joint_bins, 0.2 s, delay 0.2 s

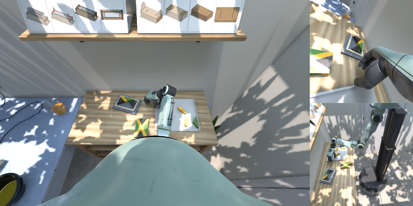R joints 10 18 88 33 -88 -61, 627 26 89, 1 1 -100, 58 82 1, 42, tips 20 26 149, 30 86 150, 8 87 150, -13 48 80. Torso joints 772. Base. Head 0 56. Camera 101 0 891, 56 0 -83, 0 -100 0

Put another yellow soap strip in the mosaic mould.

135 136 114 134 112 98 93 128 128 128 128 128 128 128 128 128 128 128 128 128 128 128 128 128 128
